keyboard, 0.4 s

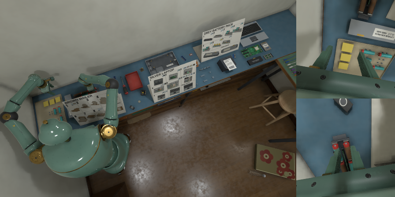R -521 1271 498, 0 100 -1, 34 -1 -94, 24. L -837 1185 454, 0 100 0, 33 0 -94, 61. Base. Camera 1354, -2 95 30, 100 2 0

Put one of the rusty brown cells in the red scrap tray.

R> a8 f24 s4
